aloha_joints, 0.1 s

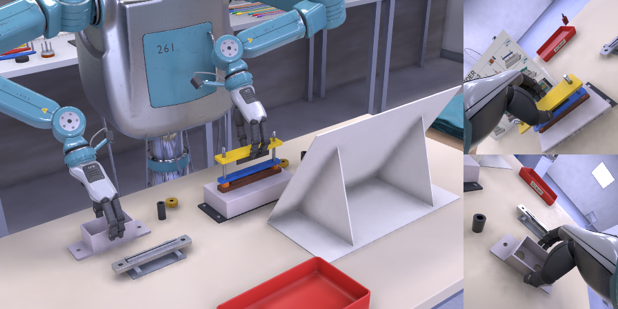R joints 65 80 -102 125 16 -46 81, 375 -344 42, 0 0 -100, 100 -1 0, 67, tips 15 6 124, 24 87 125, 6 87 125. L joints 90 13 -107 114 43 -86 108, 419 -1 134, 0 0 -100, -100 1 0, 29, tips 15 -23 124, 24 -67 125, 7 -67 125. Torso joints 381. Base. Camera 1396 -706 713, -75 50 -44, 57 82 -3
[1.579, 0.231, -1.859, 1.992, 0.749, -1.503, 1.892, 0.30, 0.015, -0.023, 0.124, 0.024, -0.067, 0.125, 0.007, -0.067, 0.125, 1.135, 1.403, -1.788, 2.187, 0.283, -0.799, 1.411, 0.70, 0.015, 0.006, 0.124, 0.024, 0.087, 0.125, 0.006, 0.087, 0.125, 0.381, 0.000, 0.000, 0.000]

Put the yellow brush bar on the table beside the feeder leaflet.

[1.629, 0.241, -1.804, 2.020, 0.819, -1.537, 1.865, 0.15, 0.016, -0.038, 0.121, 0.023, -0.059, 0.123, 0.006, -0.059, 0.122, 1.152, 1.418, -1.778, 2.214, 0.314, -0.817, 1.387, 0.70, 0.016, 0.005, 0.124, 0.024, 0.087, 0.125, 0.006, 0.088, 0.125, 0.380, 0.000, 0.000, 0.000]
